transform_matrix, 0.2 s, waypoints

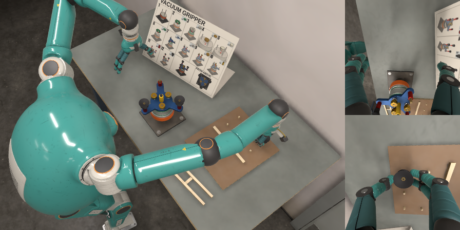R 694 -324 57, 5 0 -100, -99 -11 -5, 32, tips 0 -25 145, 12 24 147, -12 25 147. L 384 218 164, -1 0 -100, 100 9 -1, 126, tips 0 84 140, 12 -83 141, -12 -83 141. Base. Camera 63 -672 1284, 25 44 -86, 87 -50 0
right matrix: 0.106 -0.993 0.053 0.694 -0.994 -0.106 0.004 -0.324 0.002 -0.053 -0.999 0.057; gripper: 0.032; thumb: 0.000 -0.025 0.145; index: 0.012 0.024 0.147; middle: -0.012 0.025 0.147
left matrix: -0.086 0.996 -0.010 0.384 0.996 0.086 0.001 0.218 0.002 -0.009 -1.000 0.164; gripper: 0.126; thumb: 0.000 0.084 0.140; index: 0.012 -0.083 0.141; middle: -0.012 -0.083 0.141
base: 0.000 0.000 0.000

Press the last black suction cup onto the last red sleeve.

right matrix: 0.106 -0.993 0.052 0.686 -0.994 -0.106 0.004 -0.315 0.001 -0.052 -0.999 0.074; gripper: 0.017; thumb: 0.000 -0.018 0.144; index: 0.012 0.018 0.145; middle: -0.012 0.019 0.145
left thumb: 0.000 0.084 0.141; index: 0.012 -0.082 0.142; middle: -0.012 -0.083 0.142
